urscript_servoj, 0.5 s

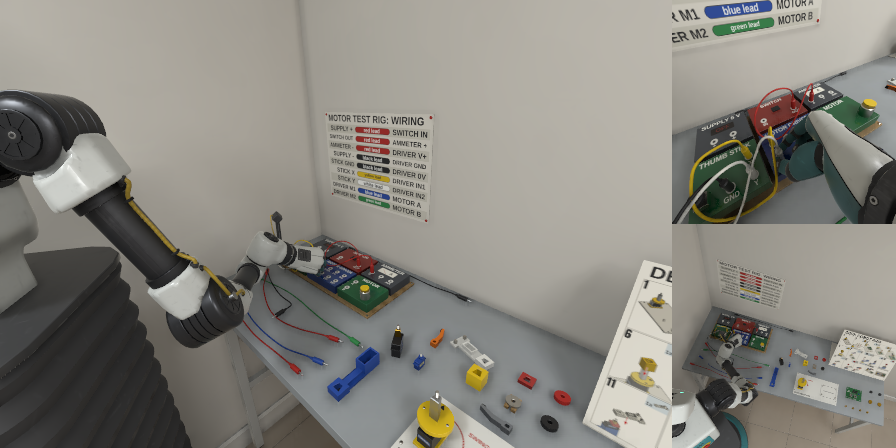R joints -6 24 83 -29 -55 134, 427 -506 58, 65 -10 -75, -15 -99 0, 3, tips 15 33 125, 16 58 125, 7 43 74, -10 40 66, -21 39 59. Torso joints 452. Base. Camera -459 -511 580, 91 -7 -41, -11 -99 -7
servoj([-0.1065, 0.4155, 1.4516, -0.5043, -0.9559, 2.3308])
rq_move(248)
set_thumb([0.015, 0.033, 0.125])
set_index([0.016, 0.058, 0.125])
set_middle([0.007, 0.043, 0.074])
set_ring([-0.010, 0.040, 0.066])
set_little([-0.021, 0.039, 0.059])
set_torso([0.452])
set_base([0.000, 0.000, 0.0000])

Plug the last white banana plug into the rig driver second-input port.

servoj([-0.1055, 0.4111, 1.4326, -0.5149, -0.9404, 2.3417])
rq_move(255)
set_thumb([0.019, 0.065, 0.111])
set_index([0.022, 0.029, 0.111])
set_middle([0.007, 0.043, 0.071])
set_ring([-0.010, 0.040, 0.064])
set_little([-0.021, 0.039, 0.057])
set_base([0.000, 0.000, -0.0004])
